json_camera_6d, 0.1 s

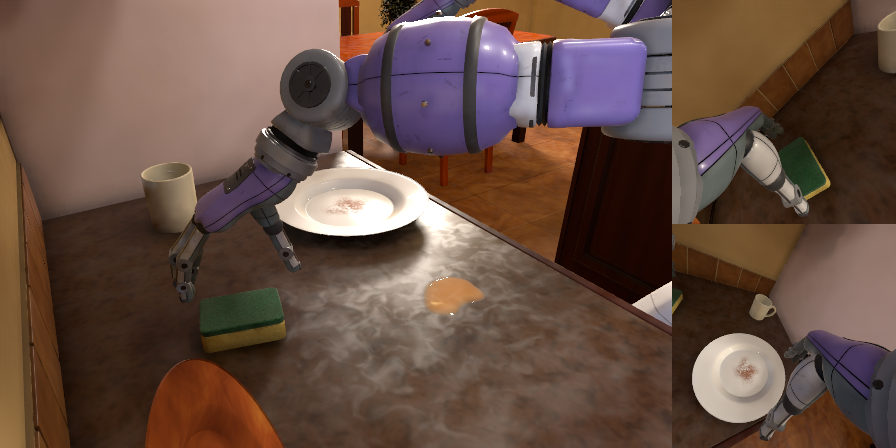R 117 -222 796, 3 88 48, -97 -10 24, 96, tips 15 -12 123, 21 106 124, 4 106 125, -13 107 122. L -107 53 569, 4 88 48, 97 -15 19, 96, tips 15 12 123, 21 -106 124, 4 -106 125, -13 -107 122. Camera 398, -3 -88 -48
{"right": {"position": [0.117, -0.222, 0.796], "rotation": [-0.259, 0.468, -0.845, -0.965, -0.099, 0.241], "gripper": 0.096, "thumb": [0.015, -0.012, 0.123], "index": [0.021, 0.106, 0.124], "middle": [0.004, 0.106, 0.125], "ring": [-0.013, 0.107, 0.122]}, "left": {"position": [-0.107, 0.053, 0.569], "rotation": [-0.239, -0.453, 0.859, 0.970, -0.149, 0.191], "gripper": 0.096, "thumb": [0.015, 0.012, 0.123], "index": [0.021, -0.106, 0.124], "middle": [0.004, -0.106, 0.125], "ring": [-0.013, -0.107, 0.122]}}

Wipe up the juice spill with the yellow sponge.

{"right": {"position": [0.118, -0.222, 0.796], "rotation": [-0.259, 0.468, -0.845, -0.965, -0.099, 0.241], "gripper": 0.096, "thumb": [0.015, -0.012, 0.123], "index": [0.021, 0.106, 0.124], "middle": [0.004, 0.106, 0.125], "ring": [-0.013, 0.107, 0.122]}, "left": {"position": [-0.113, 0.058, 0.573], "rotation": [-0.247, -0.455, 0.855, 0.968, -0.143, 0.204], "gripper": 0.096, "thumb": [0.015, 0.012, 0.123], "index": [0.021, -0.106, 0.124], "middle": [0.004, -0.106, 0.125], "ring": [-0.013, -0.107, 0.122]}}
